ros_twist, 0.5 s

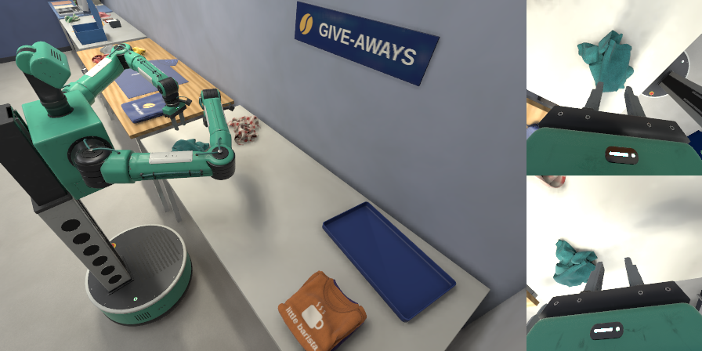R 576 -126 197, -2 4 -100, -11 -99 -4, 40. L 484 65 205, 4 -1 -100, -92 -38 -3, 40. Base. Camera 84 -1107 950, 46 57 -69, 78 -63 0

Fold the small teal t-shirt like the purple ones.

right_twist: {linear: {x: -0.037, y: 0.045, z: -0.038}, angular: {x: -0.07, y: -0.04, z: 0.65}}
right_gripper: {position: 0.040}
left_twist: {linear: {x: -0.025, y: 0.100, z: -0.032}, angular: {x: 0.01, y: 0.05, z: -0.28}}
left_gripper: {position: 0.041}
cmd_vel: {linear: {x: 0.000, y: 0.000}, angular: {z: 0.000}}
